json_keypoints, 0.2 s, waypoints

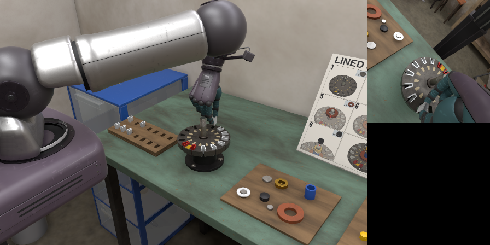R 572 0 116, 23 6 -97, -95 -18 -24, 5, tips 15 32 124, 16 59 126, 7 45 63, -10 43 56, -22 42 50. Base. Camera -128 -538 592, 64 60 -48, 66 -75 -6
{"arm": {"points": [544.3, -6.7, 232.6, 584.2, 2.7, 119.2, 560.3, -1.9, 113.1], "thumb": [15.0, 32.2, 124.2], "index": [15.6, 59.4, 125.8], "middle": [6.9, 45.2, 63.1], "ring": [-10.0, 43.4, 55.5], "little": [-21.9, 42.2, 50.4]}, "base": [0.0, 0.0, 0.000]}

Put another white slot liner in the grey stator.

{"arm": {"points": [541.8, -5.6, 227.1, 579.3, 3.3, 113.0, 560.2, -0.4, 108.2], "thumb": [16.2, 47.5, 119.6], "index": [18.1, 44.1, 120.5], "middle": [6.8, 45.2, 63.0], "ring": [-10.2, 43.6, 55.4], "little": [-21.1, 41.2, 51.2]}, "base": [0.6, 0.5, 0.000]}
